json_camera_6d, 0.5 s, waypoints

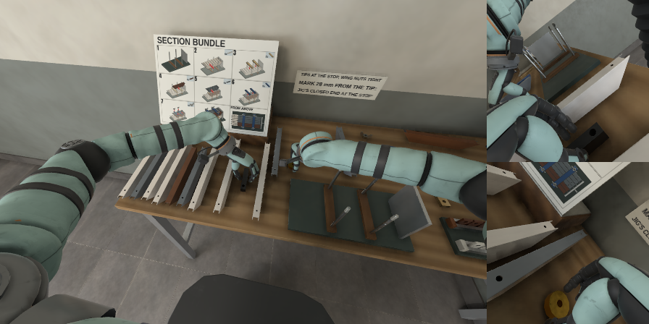R 173 5 664, 2 62 78, 3 -78 62, 26, tips 13 13 105, 13 65 105, 5 37 62. L 6 52 626, 6 75 65, -98 -7 17, 22, tips 13 -22 105, 18 -57 106, 3 -57 105. Base. Head 12 46. Camera 550, -2 -62 -78
{"right": {"position": [0.173, 0.005, 0.664], "rotation": [-0.999, -0.012, 0.033, 0.030, -0.781, 0.623], "gripper": 0.026, "thumb": [0.013, 0.013, 0.105], "index": [0.013, 0.065, 0.105], "middle": [0.005, 0.037, 0.062]}, "left": {"position": [0.006, 0.052, 0.626], "rotation": [-0.172, 0.653, -0.738, -0.983, -0.069, 0.169], "gripper": 0.022, "thumb": [0.013, -0.022, 0.105], "index": [0.018, -0.057, 0.106], "middle": [0.003, -0.057, 0.105]}, "base": [0.000, 0.000, 0.000], "head": [0.201, 0.800]}

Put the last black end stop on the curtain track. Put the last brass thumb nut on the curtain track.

{"right": {"position": [0.173, 0.009, 0.670], "rotation": [-0.999, -0.012, 0.033, 0.030, -0.782, 0.623], "gripper": 0.026, "thumb": [0.013, 0.013, 0.105], "index": [0.013, 0.065, 0.105], "middle": [0.005, 0.037, 0.062]}, "left": {"position": [0.006, 0.056, 0.632], "rotation": [-0.172, 0.653, -0.737, -0.983, -0.069, 0.168], "gripper": 0.022, "thumb": [0.013, -0.022, 0.105], "index": [0.018, -0.057, 0.106], "middle": [0.004, -0.057, 0.105]}, "base": [0.000, 0.000, 0.000], "head": [0.204, 0.799]}
